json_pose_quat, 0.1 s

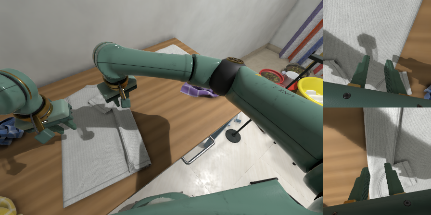R 504 85 882, 18 12 -98, -48 88 2, 28. L 420 266 880, 11 3 -99, -24 97 1, 28. Base. Head -10 55. Camera 172 -12 1280, 57 -10 -82, -17 -98 0
{"right": {"position": [0.504, 0.085, 0.882], "rotation": [0.102, -0.245, 0.963, 0.038], "gripper": 0.028}, "left": {"position": [0.420, 0.266, 0.880], "rotation": [0.056, -0.119, 0.991, 0.010], "gripper": 0.028}, "base": [0.000, 0.000, 0.000], "head": [-0.174, 0.959]}

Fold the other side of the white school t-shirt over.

{"right": {"position": [0.531, 0.089, 0.881], "rotation": [0.123, -0.254, 0.959, 0.034]}, "left": {"position": [0.413, 0.265, 0.882], "rotation": [0.051, -0.127, 0.991, 0.008]}}
